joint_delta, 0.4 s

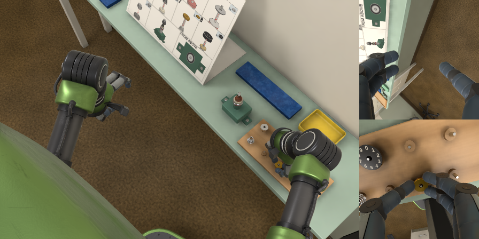R joints -3 -3 88 34 -66 114, 464 -151 913, -2 -4 -100, -50 -86 4, 11, tips 0 -14 145, 12 14 147, -12 14 146. L joints 12 -20 124 -8 -108 -17, 393 298 1046, 57 7 -82, -82 10 -56, 60, tips 0 39 146, 12 -38 146, -12 -38 146. Torso joints 845. Base. Camera 71 -118 1867, 36 26 -89, 48 -88 -6

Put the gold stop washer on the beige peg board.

R500502490502506495489t500510496i500490497m500492497 L500501499500500500501t500501500i500499500m500499500 B500500500
